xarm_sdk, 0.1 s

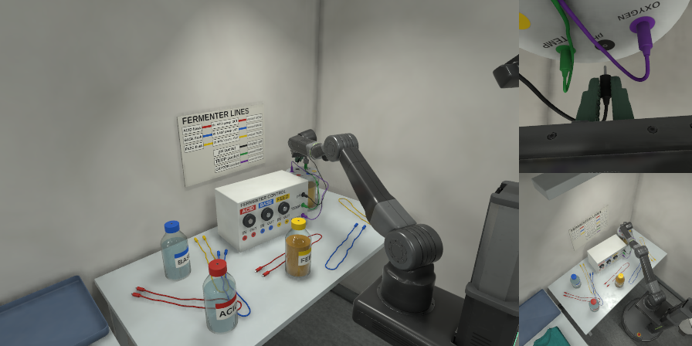R 856 -416 1020, 59 -40 -70, 55 84 -1, 12. Base. Camera -224 863 1537, 70 -64 -33, -68 -73 -3
arm.set_servo_cartesian([855.9, -416.5, 1019.7, -178.8, 45.4, 147.7])
arm.set_gripper_position(92)
base.move(0.0, 0.0, 0.0)

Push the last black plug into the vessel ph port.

arm.set_servo_cartesian([854.7, -416.0, 1017.7, -178.8, 45.4, 147.7])
arm.set_gripper_position(3)
base.move(-0.1, 0.0, 0.0)
